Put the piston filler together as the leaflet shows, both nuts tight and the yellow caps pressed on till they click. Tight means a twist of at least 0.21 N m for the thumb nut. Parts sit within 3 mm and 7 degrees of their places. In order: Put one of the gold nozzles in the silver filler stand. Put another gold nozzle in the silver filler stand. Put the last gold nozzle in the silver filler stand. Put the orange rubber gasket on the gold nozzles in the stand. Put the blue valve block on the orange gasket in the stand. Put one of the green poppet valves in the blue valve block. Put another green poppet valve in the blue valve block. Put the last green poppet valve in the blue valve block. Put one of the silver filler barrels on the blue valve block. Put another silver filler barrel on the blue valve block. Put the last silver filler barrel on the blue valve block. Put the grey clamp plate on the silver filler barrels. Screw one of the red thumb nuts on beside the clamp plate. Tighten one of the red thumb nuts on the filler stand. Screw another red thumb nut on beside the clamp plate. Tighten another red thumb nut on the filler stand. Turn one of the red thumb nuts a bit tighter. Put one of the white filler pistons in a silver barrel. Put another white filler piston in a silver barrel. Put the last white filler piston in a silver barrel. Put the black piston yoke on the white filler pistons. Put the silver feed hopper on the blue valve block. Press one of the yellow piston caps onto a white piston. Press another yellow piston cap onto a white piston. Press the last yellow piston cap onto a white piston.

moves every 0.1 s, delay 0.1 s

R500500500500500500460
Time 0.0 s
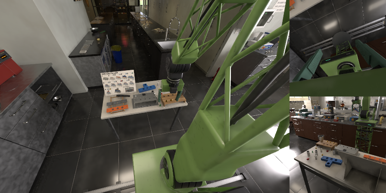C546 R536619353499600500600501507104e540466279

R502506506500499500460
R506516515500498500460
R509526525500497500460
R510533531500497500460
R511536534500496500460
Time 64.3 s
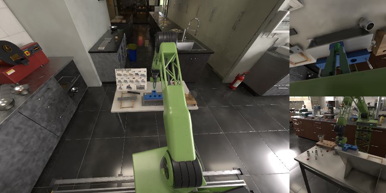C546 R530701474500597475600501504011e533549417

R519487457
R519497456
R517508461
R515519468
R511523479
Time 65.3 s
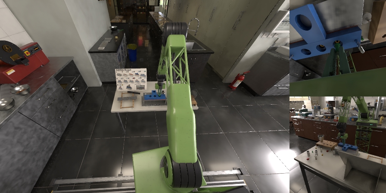C546 R541708449500597475600501504011e541543413

hold
hold
hold
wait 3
R501502500
R501504499
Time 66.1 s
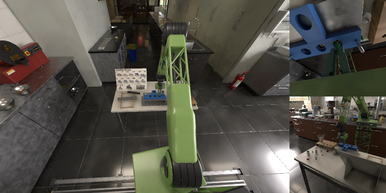C546 R542708449500597475600501504011e541543413

R501506499
R501506500
R500506500
R500506500
R500506500
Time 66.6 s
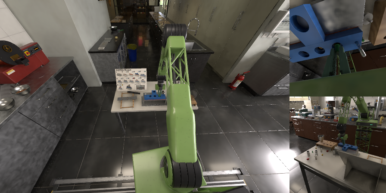C546 R542711449500597475600501504011e541546415

R500505501
R500505501
R500504500
hold
R500500500
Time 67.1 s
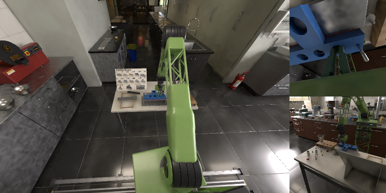C546 R542713449500597475600501504011e541547416

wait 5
R500500500500500500514
R500500500500500500508
hold
hold
R500499500
R500492500
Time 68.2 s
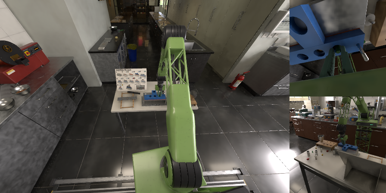C546 R542713449500597475600501504019e541547415

R500483499
R500475499
R500471499
R501473500
R501478500
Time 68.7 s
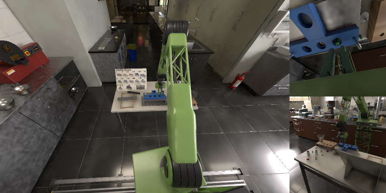C546 R542701449500597475600501504019e541537409

R501488501
R500496500
hold
hold
B500500495
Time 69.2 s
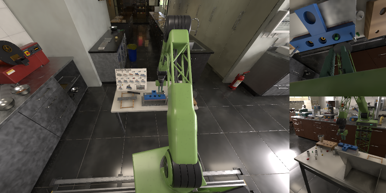C546 R542697449500597475600501504019e541535407

B500500481
B500500463
B500500451
B500500449
B500500458
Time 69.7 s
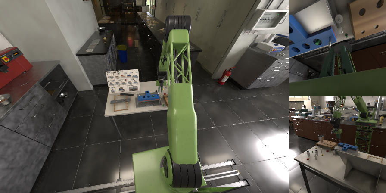C546 R542697449500597475600501504019e541535407

B500500475
hold
R499500500500500500500
hold
hold
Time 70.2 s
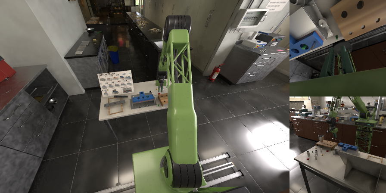C546 R542697449500597475600501504019e541535407

hold
hold
R499510494503498500507
R497522488506496500500
R497532483508495501500
R498538480510493501500
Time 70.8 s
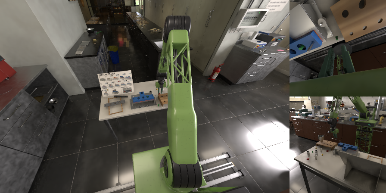C546 R541703446501598480600501508026e541537409

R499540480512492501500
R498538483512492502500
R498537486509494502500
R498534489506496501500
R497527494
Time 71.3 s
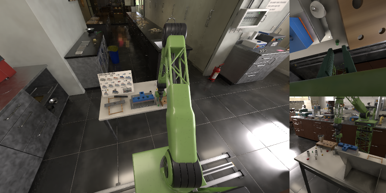C546 R540724437499600499598501521026e540549416

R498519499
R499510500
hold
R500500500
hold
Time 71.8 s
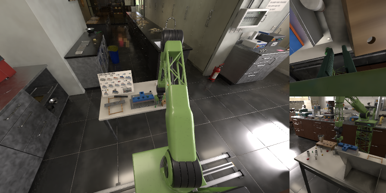C546 R540731436499600500598501521026e540553419

hold
hold
R500489499
R497480498
R484481492
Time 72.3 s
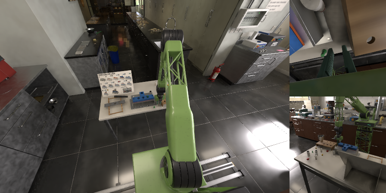C546 R540728435499600500598501521026e539549417

R471491487
R471504486
R479512487
R489516494
R495515498
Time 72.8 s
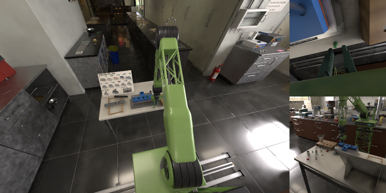C546 R528728429499600500598501521026e528550417

R500509499
hold
R500500500
hold
hold
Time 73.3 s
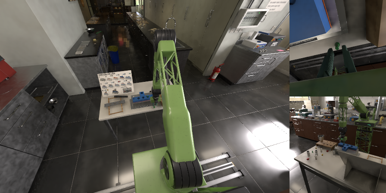C546 R527732429499600500598501521026e528553418

hold
R500504500
R499509499
R500514500
R501515501
R501509501
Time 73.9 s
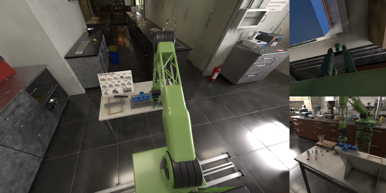C546 R527736429499600500598501521026e528558421

R500503501
R500500500
hold
hold
hold
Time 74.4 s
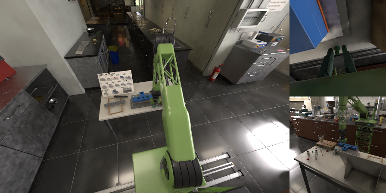C546 R527737429499600500598501521026e528558421

R500500500501500500475
hold
hold
hold
hold
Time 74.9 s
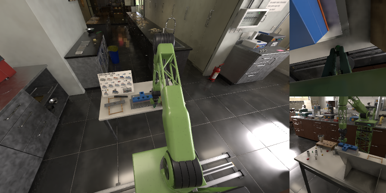C546 R527737429499600501598501521011e528558421

hold
R500494500
R500483499
R497469500
R493458502
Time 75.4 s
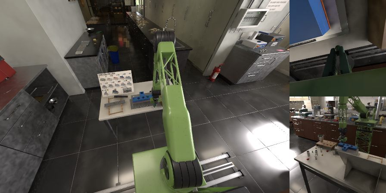C546 R527730429499600501598501521011e528551417

R484455505499500500500
R473459508
R463468511
R459475512
R457479513
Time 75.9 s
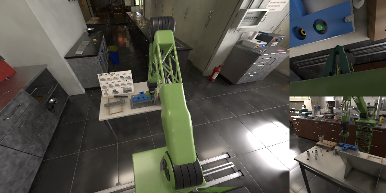C546 R512710434499600500598501521011e517535405

R456483512
R455485511
R456485511
R459491510
R462503509
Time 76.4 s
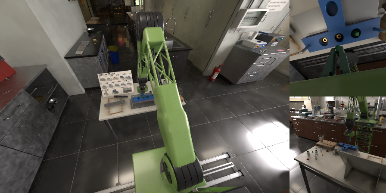C546 R488702440499600500598501521011e501531398

R472513507
R487517504
R498513502
hold
R501501500
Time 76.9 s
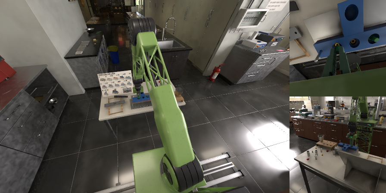C546 R480708442499600500598501521011e495537401

hold
hold
hold
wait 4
R499501499
R497503498
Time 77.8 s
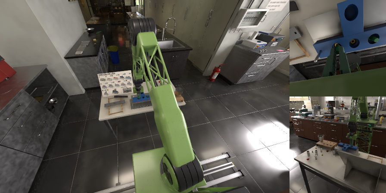C546 R481708442499600500598501521011e495537401

R496504498
R498505499
R500505500
R500506500
R500506500
